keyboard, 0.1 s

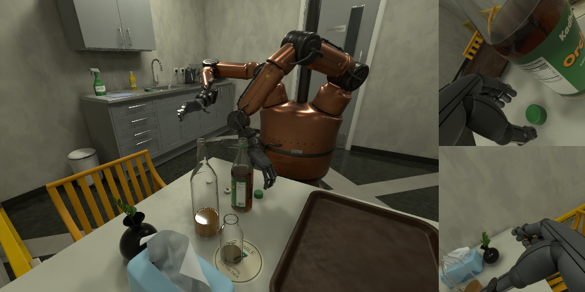R -96 166 720, 27 26 -93, -96 0 -28, 81, tips 13 -10 103, 18 89 104, 3 90 105, -11 90 102. L 120 370 562, 0 100 0, -64 0 76, 51, tips 13 -7 105, 18 -71 105, 3 -71 105, -10 -72 102. Camera 426, -1 39 92, 100 3 0

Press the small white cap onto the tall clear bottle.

L> x1
